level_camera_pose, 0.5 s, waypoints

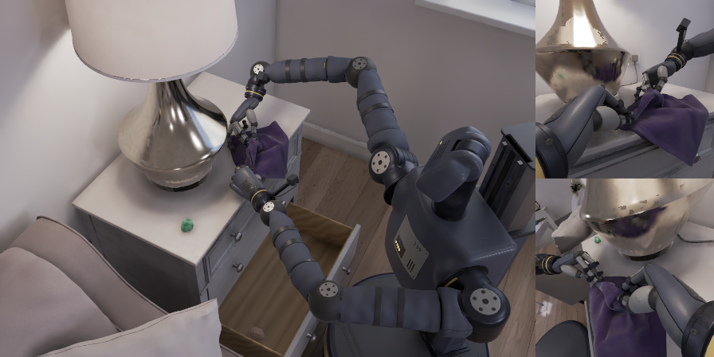R -43 1230 1234, 33 63 -70, -94 11 -34, 0, tips 18 43 123, 26 52 126, 6 45 124, -14 104 120, -22 42 51. L -47 1248 1122, -2 63 78, 75 52 -41, 0, tips 14 -42 126, 25 -48 125, 6 -52 127, -10 -43 56, -22 -42 51. Camera 2007, 1 75 66, 100 -1 0
R489808559533563430406511466000t500500500i500500500m500500500r500500500l500500500 L488812530498563578575552459000t500500500i500500500m500500500r500500500l500500500

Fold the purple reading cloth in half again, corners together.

R489808559533563430406512467000t502529484i492481491m499488492r501496504 L488813531498563578575552459000t506461481i492517491m498522487r499500500l501501500
